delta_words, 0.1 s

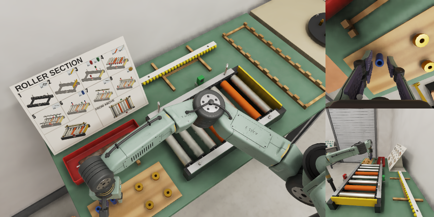R -181 922 246, 0 100 0, 100 0 6, 32. Base. Camera 1815, -1 84 55, 100 2 0

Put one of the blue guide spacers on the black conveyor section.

R left 1 tipaway 0 close 24 B500500500
